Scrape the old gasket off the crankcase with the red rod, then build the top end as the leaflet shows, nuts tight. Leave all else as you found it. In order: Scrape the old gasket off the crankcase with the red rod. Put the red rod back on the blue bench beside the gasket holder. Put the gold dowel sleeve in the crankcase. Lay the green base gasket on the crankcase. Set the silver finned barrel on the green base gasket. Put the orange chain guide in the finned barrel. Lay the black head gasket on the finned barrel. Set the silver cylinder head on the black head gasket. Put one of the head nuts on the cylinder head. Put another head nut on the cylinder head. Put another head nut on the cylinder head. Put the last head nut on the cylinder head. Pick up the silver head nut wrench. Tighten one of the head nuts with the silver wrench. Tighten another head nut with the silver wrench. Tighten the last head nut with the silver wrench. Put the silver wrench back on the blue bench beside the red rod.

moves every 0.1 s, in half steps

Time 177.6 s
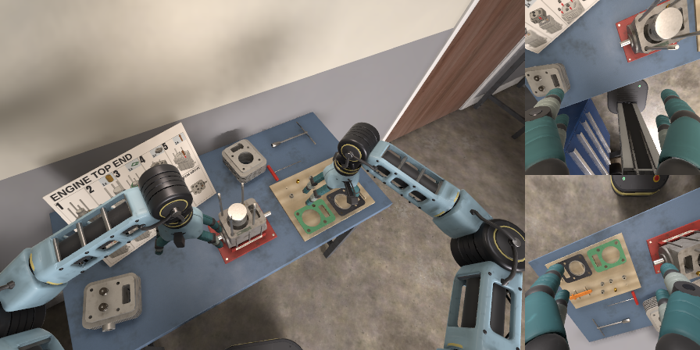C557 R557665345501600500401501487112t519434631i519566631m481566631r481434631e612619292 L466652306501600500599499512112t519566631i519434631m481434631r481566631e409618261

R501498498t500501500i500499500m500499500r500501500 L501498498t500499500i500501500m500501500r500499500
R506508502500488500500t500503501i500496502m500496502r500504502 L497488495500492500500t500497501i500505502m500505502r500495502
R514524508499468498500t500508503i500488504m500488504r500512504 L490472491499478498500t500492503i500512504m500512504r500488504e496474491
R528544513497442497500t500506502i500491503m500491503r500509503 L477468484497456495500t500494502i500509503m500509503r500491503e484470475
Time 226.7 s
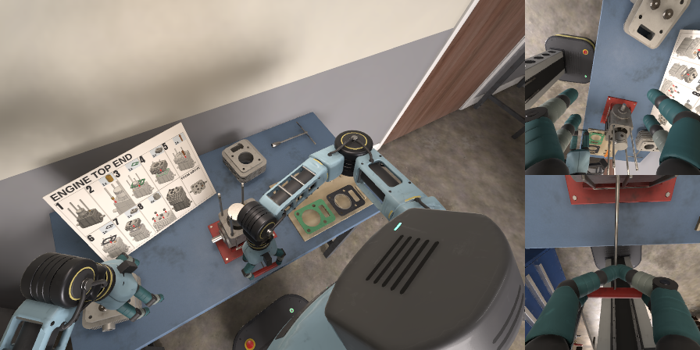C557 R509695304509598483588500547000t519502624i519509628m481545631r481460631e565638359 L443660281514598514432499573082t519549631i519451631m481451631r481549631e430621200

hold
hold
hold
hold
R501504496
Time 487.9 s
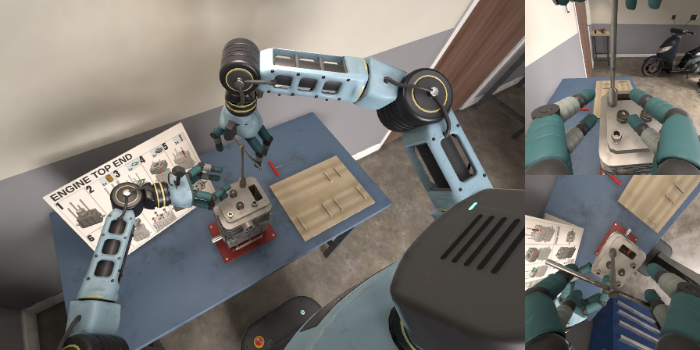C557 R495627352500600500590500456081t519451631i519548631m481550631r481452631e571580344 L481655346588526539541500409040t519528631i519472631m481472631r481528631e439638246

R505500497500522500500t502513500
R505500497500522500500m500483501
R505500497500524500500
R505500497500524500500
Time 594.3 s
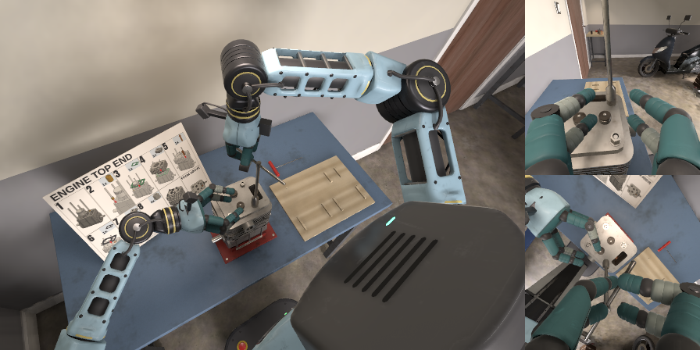C557 R498623344500600499524501597000t501500632i519513605m481513605r481487605e572580349 L490655330589525539540501408040t518528631i519472631m481472631r481528631e426650233

R606496523502482501500 L504498499
R604496480502482501500
R591496443501482498500
R562496413501482498500
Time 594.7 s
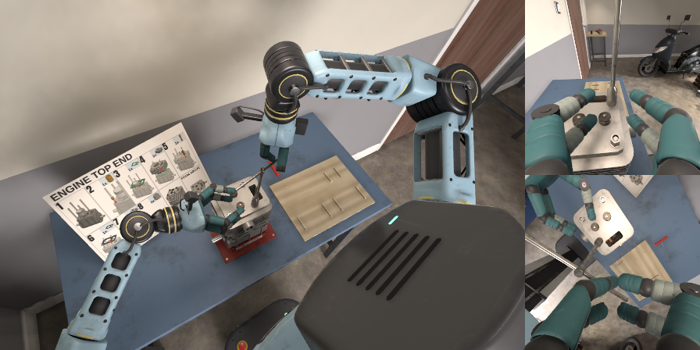C557 R514622342499600500513500599000t501500632i519513605m481513605r481487605e588582351 L490655330589525539540501408040t518528631i519472631m481472631r481528631e426650233

R529498398499484498500e508486492
R484500401499484498500e465476491
R446504414499482498500e428474492
R414506442499482498500e403480491
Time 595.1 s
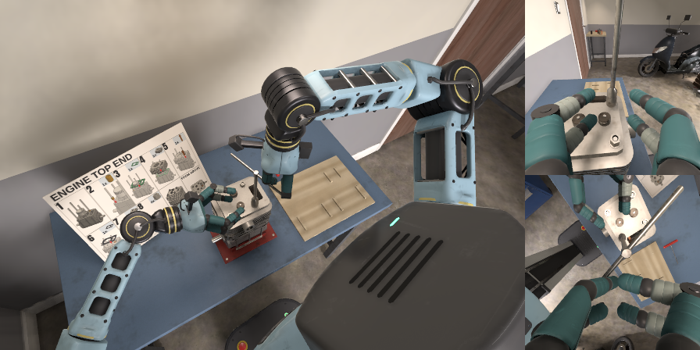C557 R512623327500600500503500600000t501501632i519513605m481513605r481487605e585579350 L490655330589525539540501408040t518528631i519472631m481472631r481528631e426651233

R399504474498482499500t500499501
R399504515498482501500
R412504552499482502500
R443502582499482502500
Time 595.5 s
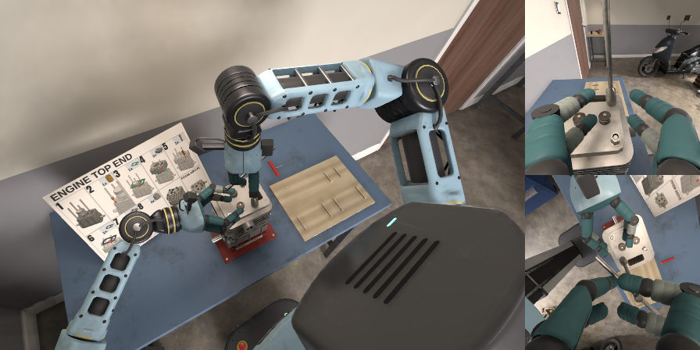C557 R495623330501600499493501600000t501500633i519513605m481513605r481487605e570579348 L490655330589525539540501408040t518528631i519472631m481472631r481528631e426650233

R478500600501482502500
R523498601501482502500
R553498590501484502500
R553500559e551510511
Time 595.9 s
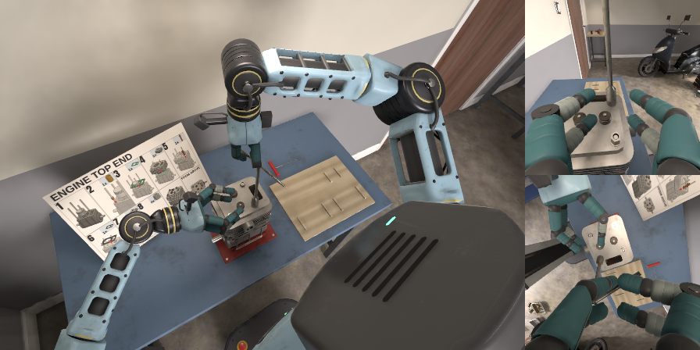C557 R498623345500600499483501599000t501499633i519513605m481513605r481487605e572583351 L490655330589525539540501408040t518528631i519472631m481472631r481528631e426650233

R534500529502494501500
Rt499501499
hold
hold
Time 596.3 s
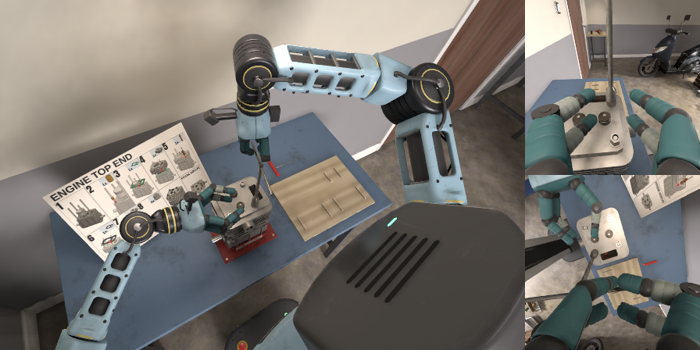C557 R500623348500600499482500598000t501500632i519513605m481513605r481487605e576583351 L490655330589525539540501408040t518528631i519472631m481472631r481528631e426651233

Rt500501499
R526498496500498500500
R562498491500492500500
R587500475500486500500t500499500
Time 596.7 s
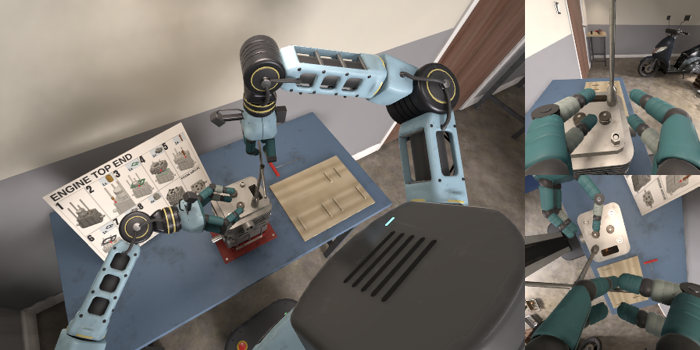C557 R505623347500600500479500598000t501501632i519513605m481513605r481487605e579583352 L490655330589525539540501408040t518528631i519472631m481472631r481528631e426651233

R592502448500484500500
R570502421498482499500
R536500402498482499500t500500501
R493500399499482498500t500501500e475480493
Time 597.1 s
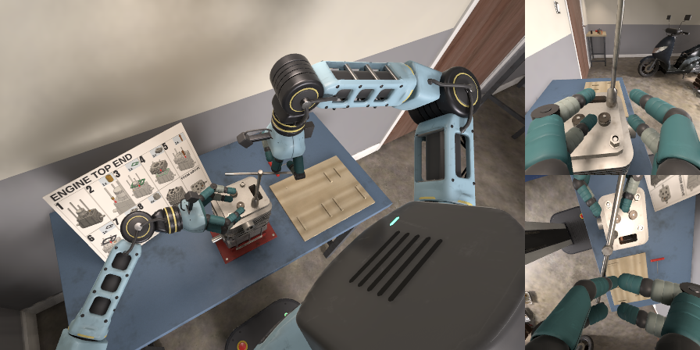C557 R516623335499600500470500595000t501501632i519513605m481513605r481487605e589584352 L490655330589525539540501408040t518528631i519472631m481472631r481528631e426651233

R454500407499482498500t500500501e436472492
R425500433499482498500
R404500465498482499500t499498501
R401500505498482501500
